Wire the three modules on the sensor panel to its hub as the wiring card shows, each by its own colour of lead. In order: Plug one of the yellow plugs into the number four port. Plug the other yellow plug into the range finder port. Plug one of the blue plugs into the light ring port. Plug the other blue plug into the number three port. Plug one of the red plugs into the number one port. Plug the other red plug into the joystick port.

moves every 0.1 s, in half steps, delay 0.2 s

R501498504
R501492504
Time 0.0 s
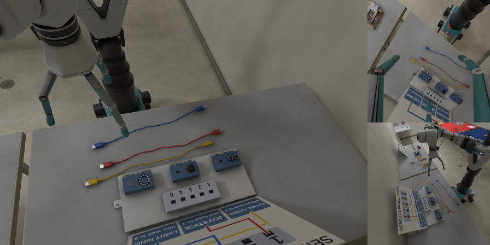C557 R456606324500600500592500539175t500404700i583548700m417548700e368546335

R501480504e497502497
R501462504e499492499
R500446506e501484499
R500434506497500500500e501474501
R501436504e501468501
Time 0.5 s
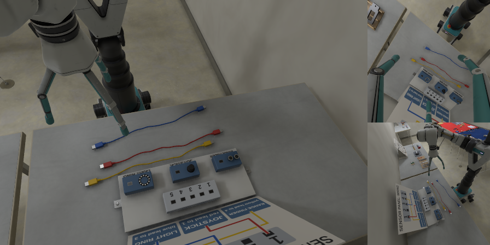C557 R456603324500600500592500539175t500404700i583548700m417548700e369545335

R501436501e501462504
R501440501e501462504
R501446501e500464503
R501446501e501462501
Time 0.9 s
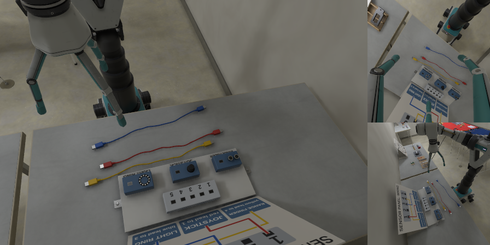C557 R456593325500600499592500539175t500404700i583548700m417548700e370539335

R501444501e501460501
R503440503e501458501
R503440503e501458501
R503444503501500501500e503462500
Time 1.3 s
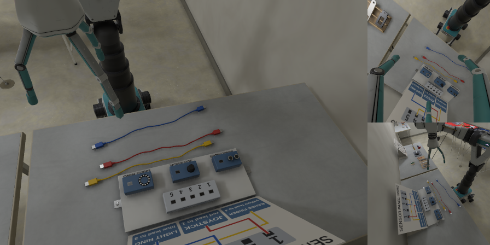C557 R456585324500600499592500539175t500404700i583548700m417548700e370533336

R501452501e501470499
R501466501e499482496
R501482501e496496496
hold
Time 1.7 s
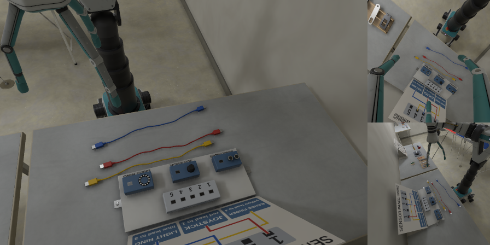C557 R456576324500600500592500539175t500404700i583548700m417548700e371527336

hold
hold
R501496504
hold
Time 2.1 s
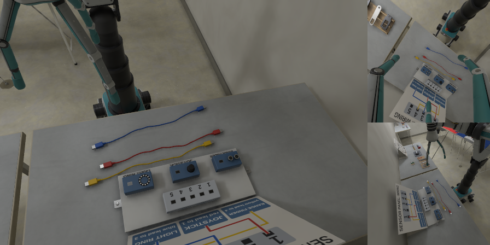C557 R456575324500600500592500539175t500404700i583548700m417548700e371527335

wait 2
R505500506500496497500
R510506510505492493500
R518514516508486488500e483512499
R526522525511478482500e479510501
R536526532511472476500e472512502
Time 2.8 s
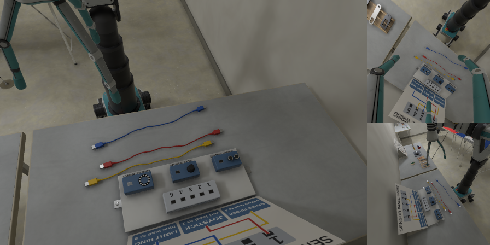C557 R457576325501600501591498541175t500404700i583548700m417548700e371528335

R544530541512466469500e469516502
R551532549516462461500e462522503
R557530556517458454500e455526504
R561526560519458447500e450530505
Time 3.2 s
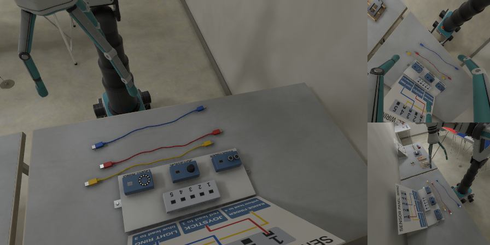C557 R463580330513599508583484554175t500404700i583548700m417548700e367529335

R567518563518458440500e449530507
R568510562515462434500e443532509
R570502555513470428500e440534512
R568494544510478425500e434536514
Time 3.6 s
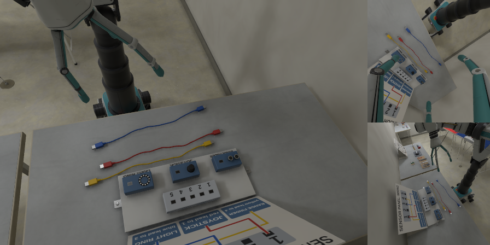C557 R474584340536590523560458568175t500404700i583548700m417548700e360533336

R564484528506488421500e430538519
R556480505502500422500e431544520
R546480479496514425500e427544524
R534486452490526433500e428542526
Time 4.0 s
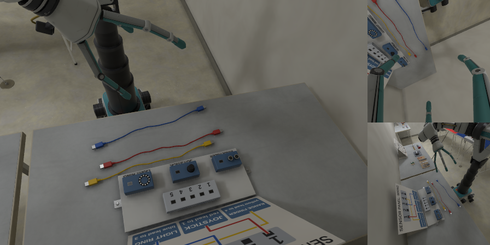C557 R486582347564569534530437572175t500404700i583548700m417548700e351538339

R517498427484538441500e427542530
R497516405482548454500e429542533
R474536390479556468500
R452560381478562482500e432538536
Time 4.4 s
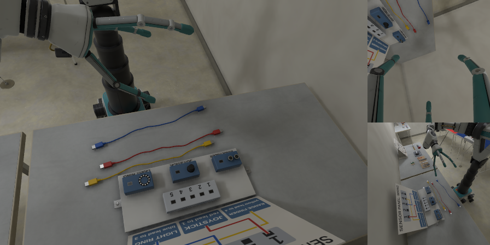C557 R493578339588542521515433572175t500404700i583548700m417548700e341543342

R430582380476564498500
R408604386477564510500
R391616400478560523500e445522538
R379626416483556532500e448532538
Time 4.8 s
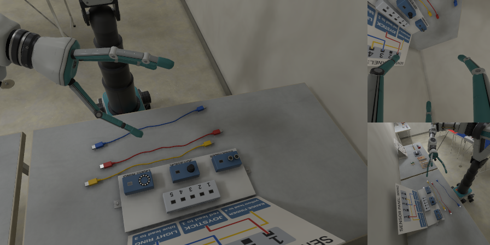C557 R486587318593534488532439573175t500404700i583548700m417548700e331547348

R371632437489550541500e450536538
R367632457491542546500e456528535
R371624475495534548500e463518531
R380612491498528545500e471514527
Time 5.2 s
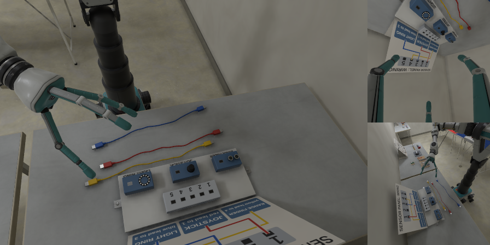C557 R467607302579545459560453564175t500404700i583548700m417548700e324552353

R394594500500522541500e474512524
R412578508502518534500e478510520
R430558510502512528500
R452540509502508520500
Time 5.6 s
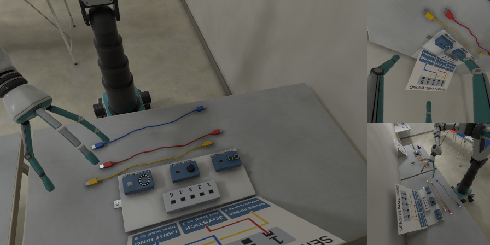C557 R446626299560561447578470554175t500404700i583548700m417548700e319554357

hold
hold
hold
hold
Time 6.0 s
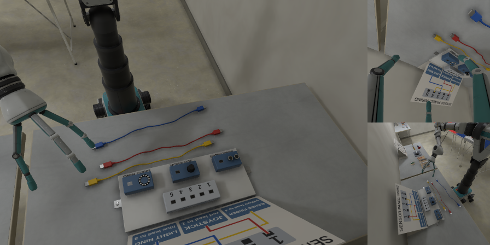C557 R438633300551567446583478551175t500404700i583548700m417548700e318554358

hold
hold
hold
R501496504
R503494506
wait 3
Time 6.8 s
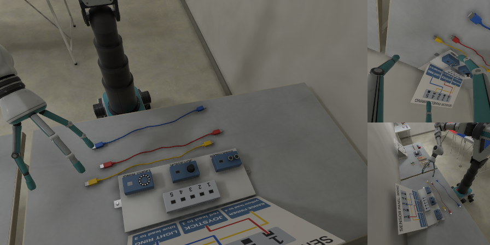C557 R438633300550567446584478550175t500404700i583548700m417548700e318554358

R503498503500500503500
R511496503501502507500t500506500i495497500m505497500
R522496507504504516500t500512500i490494500m510494500e532490470
R536496510508508526500t500512500i490494500m510494500e559484448
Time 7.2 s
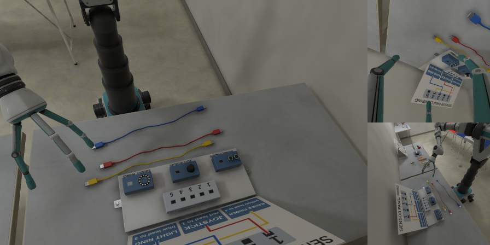C557 R438633300550568446584479550175t500406700i582547700m418547700e319554358

R548498513510510534500t500511500i490495500m510495500e590484430
R553504516513512540500t500511500i490495500m510495500e606482423
R555508518513512543500t500511500i491495500m509495500
R550518519513512543500t500511500i491494500m509494500
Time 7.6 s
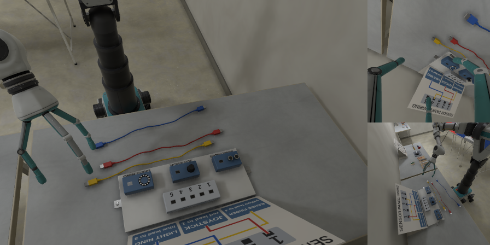C557 R443633301536577447588490545142t500423700i567539700m433539700e331551348

R548522516511512544500t500511500i491494500m509494500
R542528513511512544500t500511500i490494500m510494500
R538534511511512544500t500511500i490495500m510495500
R532538508513512543500t500511500i490494500m510494500
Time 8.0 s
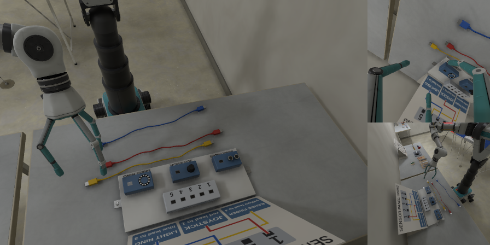C557 R449638304514586451591508540113t500438700i555531700m445531700e353547337

R525542507513512543500t500511500i490494500m510494500
R520544504514512544500t500512500i490494500m510494500
R517546503513514543500t500512500i490494500m510494500
R514546501513514543500t500512500i490494500m510494500
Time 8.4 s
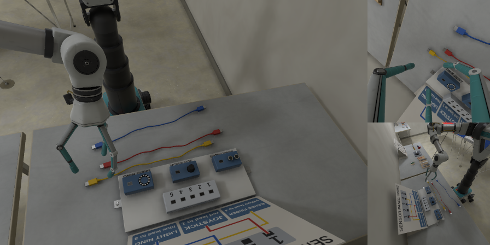C557 R452645304490590457590527535083t500453700i542524700m458524700e374545332

R511548500513512543500t500512500i489494500m511494500e623524500
R508548500513512543500t500513500i489494500m511494500e619526507
R507550499513512543500t500513500i489494500m511494500
R506548497513512543500t500506500i490494500m510494500
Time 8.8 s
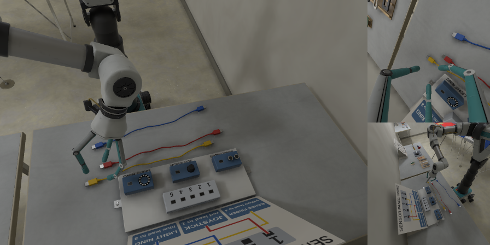C557 R452653305467587465584545531051t500470700i528516700m472516700e394548331

R503548497511512541500t500504500i495497500m505497500
R501540499510508534500t500504499i496498499m504498499
R500528500506506524500t500502500i499499500m501499500
hold
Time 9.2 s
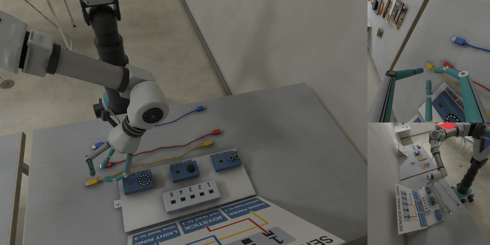C557 R451660304446580473574561530031t500479700i519511700m481511700e411556334

R500506503501502507500t500499500
hold
hold
hold
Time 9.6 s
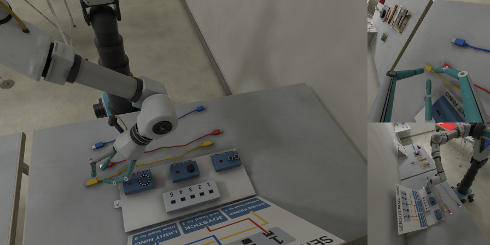C557 R451662304440576475570565530030t500479699i519510700m481510700e416559336

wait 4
R486514497499500499500
R472534490499502496500
R461550487
R459552486
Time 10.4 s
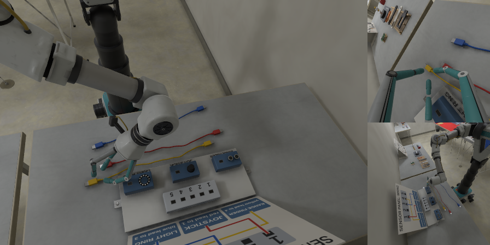C557 R450663304440576475571564530030t500479699i519510700m481510700e415560336

R471542489
R485526495
R494514500
Ri500503500m499503500
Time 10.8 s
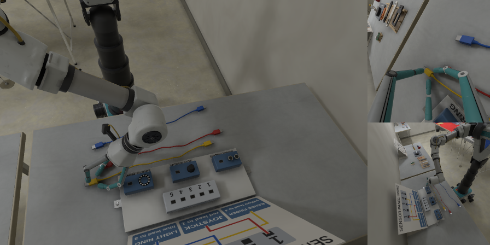C557 R444671301441577476572564529028t500479699i518509699m482509699e411564335

Rm499504501
Rt500505500i496502501m504501501
Rm503501501
Rt500505500i496502501m504501501
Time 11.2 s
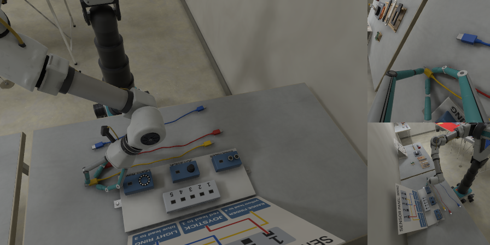C557 R444671301442577475572563529026t500479699i518507698m483507698e411564335

Rt500505500i496501501m504501501
hold
Rt500501500i500504501m500504501
Rt500506497i492499497m509499497
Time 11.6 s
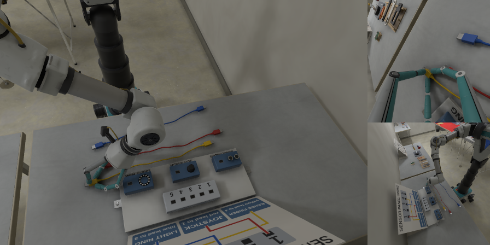C557 R444672301442577475572563529015t500486700i513504699m487504699e411564335

Rt500513494i483494493m517493493
Rt500518493i476490490m524489490
hold
R501498504t500515495
R501490504m524490490
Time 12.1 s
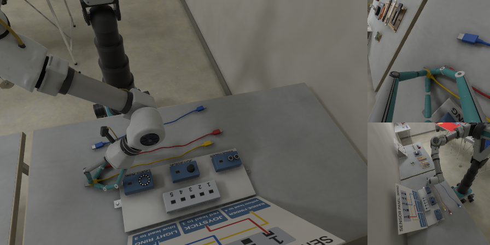C557 R444672301441577475572564529010t500490697i512503698m488503698e411565335

R501476504t500513496i477490490e496480496
R501456504e493468493
R500444503t500509497i475490489m525490489e490460493
R501444501
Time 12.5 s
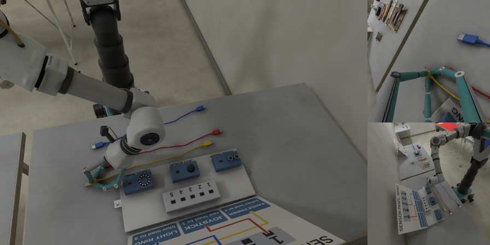C557 R444670301441577475572564529008t500494696i512503698m489503698e411562335

R500458503
R503474503i475491490m526491489
hold
hold
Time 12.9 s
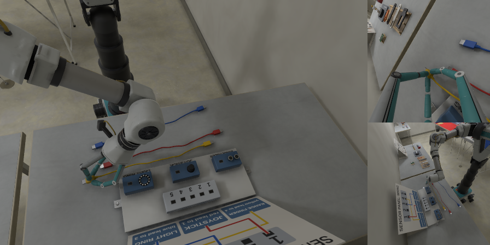C557 R444663301442577475572563529008t500494696i512503698m489503698e409557334

Rt500508498i474491489m526491489
hold
Rt500507498i473492489m527492489
hold
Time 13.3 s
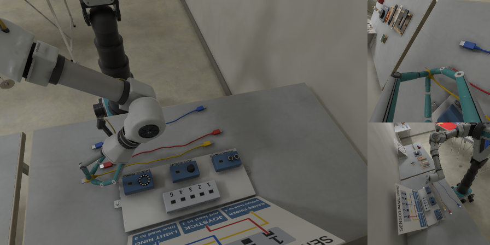C557 R444662301441577476572563529008t500494697i512504698m489504698e409557334

R501492501499504499500
R501480501495508491500i473492489
R508466500492516483500i473493489m527492489
R516454499487524474500m527493488
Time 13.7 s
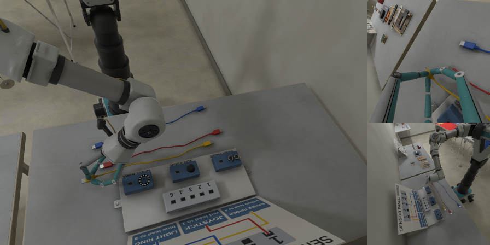C557 R444662301442577476572563528008t500494697i512504698m489504698e409557334

R527448497484532468500
R536448494484534465500t500506498i474493489
R543452493483536464500m527493488
R548458493483536464500i473494489
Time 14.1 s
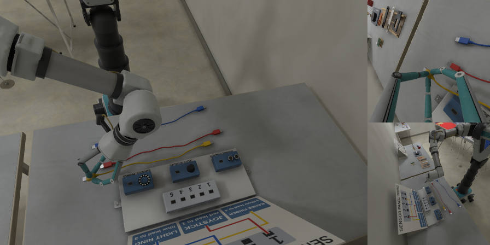C557 R447656301449583477583554514008t500494697i512504698m489504698e402552332

R551462493483536464500m527494489
R554464494482536463500t500505499e483486497
R553468492480536464500e482488498
R555472492480536464500i473494489e483488499
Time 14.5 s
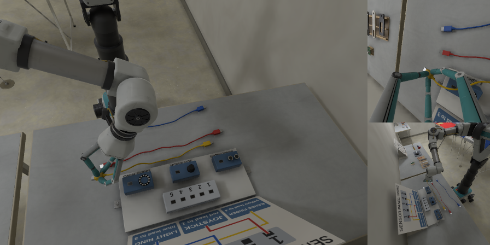C557 R455650300462590478593537493008t500494697i511505698m489505698e398549332

R555476492483536464500
R557478494483536464500t500504499
R558480495482536463500m528494488
R558484495482536463500
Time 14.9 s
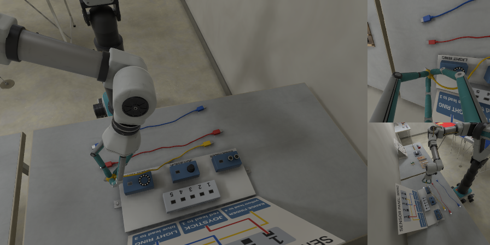C557 R465646298476594475594517471008t500494697i511505698m489505698e396547332

R560484494482534463500
R560486494482534463500t500503499i472495489
R560488494480534464500
R561492495482536463500
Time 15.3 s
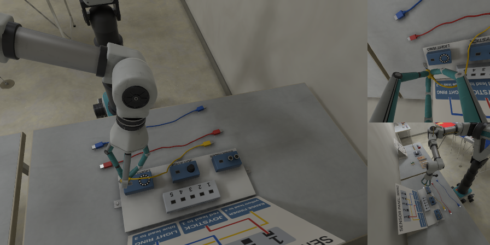C557 R475644296489594469588495453008t500494697i512505698m489505698e395549331

R561494495482536463500m529495488
R561498495482536463500e511526500
R561500495480536464500i472495488
R562502497480534464500i471495488
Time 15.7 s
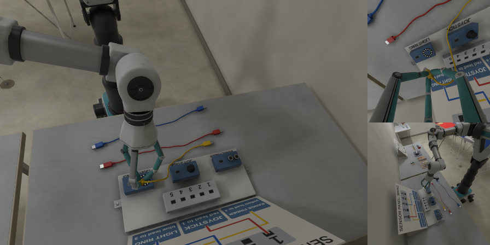C557 R485643294501592461574473439008t500494697i512505698m489505698e396553331

R561506495480534464500
R561508495482534463500
R561514495482536463500
R562516497482536463500
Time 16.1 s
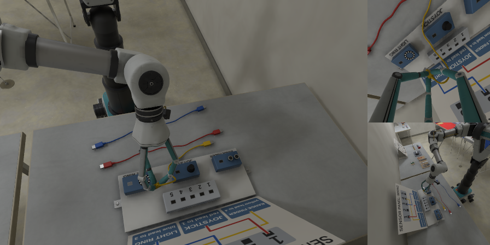C557 R495643292509586450554454430008t500494697i512505698m489505698e400559332

R561524495482534465500t500513495i476488490m524487490
R562534497483532467500e550558519
R557542496485526473500i476488490e547558522
R547544498e543548520
